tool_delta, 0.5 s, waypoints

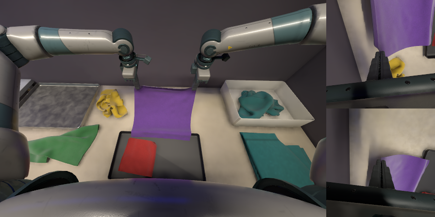R 172 466 458, 1 99 14, -4 14 -99, 2. L -143 469 471, 1 99 14, -3 14 -99, 2. Base. Camera 676, 0 83 56, 100 0 0

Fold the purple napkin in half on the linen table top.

R500419566503499500499 L501418565503500500498 B500500500
